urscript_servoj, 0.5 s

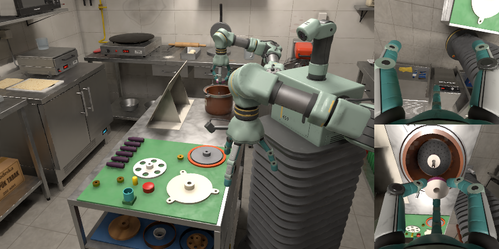R joints 83 131 -67 105 -130 134 -8, 65 -641 202, 0 0 -100, -42 91 0, 44, tips 0 -29 146, 26 15 145, -26 15 146. L joints 120 40 -96 91 -113 129 -85, 495 240 300, 0 0 -100, 0 -100 0, 142, tips 0 82 147, 71 -41 147, -71 -41 147. Torso joints 375. Base. Camera 890 800 779, -35 -82 -46, -91 40 -3
servoj([1.4489, 2.2833, -1.1697, 1.8367, -2.2734, 2.3361, -0.1407]) # right
rq_move(176) # right
set_thumb([0.000, -0.029, 0.146]) # right
set_index([0.026, 0.015, 0.145]) # right
set_middle([-0.026, 0.015, 0.146]) # right
servoj([2.0978, 0.7014, -1.6785, 1.5799, -1.9751, 2.2555, -1.4789]) # left
rq_move(0) # left
set_thumb([0.000, 0.082, 0.147]) # left
set_index([0.071, -0.041, 0.147]) # left
set_middle([-0.071, -0.041, 0.147]) # left
set_torso([0.375])
set_base([0.000, 0.000, 0.0000])

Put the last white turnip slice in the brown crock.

servoj([1.4492, 2.2844, -1.1682, 1.8401, -2.2737, 2.3373, -0.1371]) # right
rq_move(202) # right
set_thumb([0.000, -0.010, 0.138]) # right
set_index([0.002, 0.001, 0.134]) # right
set_middle([-0.002, 0.001, 0.134]) # right
servoj([2.0979, 0.7020, -1.6795, 1.5782, -1.9756, 2.2549, -1.4816]) # left
set_base([-0.001, -0.001, -0.0004])
